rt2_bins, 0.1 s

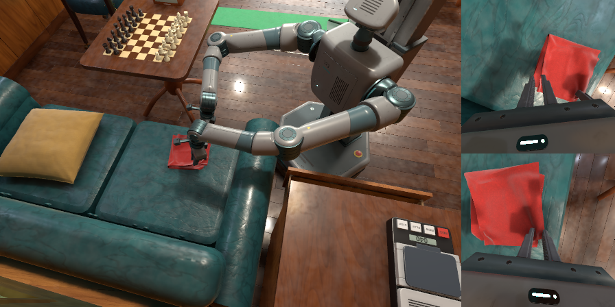R 655 -269 469, 22 -3 -97, -70 -70 -14, 22. L 771 -131 531, 18 -13 -97, -17 -98 10, 18. Camera 885 471 1604, -22 -44 -87, -85 52 -5

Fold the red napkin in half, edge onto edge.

0 128 128 128 128 128 128 231 128 128 128 128 128 128 219
